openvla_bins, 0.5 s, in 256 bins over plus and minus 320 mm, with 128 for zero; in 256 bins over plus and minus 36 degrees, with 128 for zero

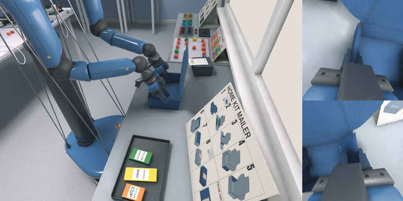R 75 -13 910, 56 65 51, -13 67 -73, 37. L 107 -125 1102, 53 67 52, -13 68 -73, 13. Base. Camera 675, -4 -74 -67

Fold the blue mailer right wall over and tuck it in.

128 127 126 128 128 128 95 128 129 129 128 128 128 24 128 128 128
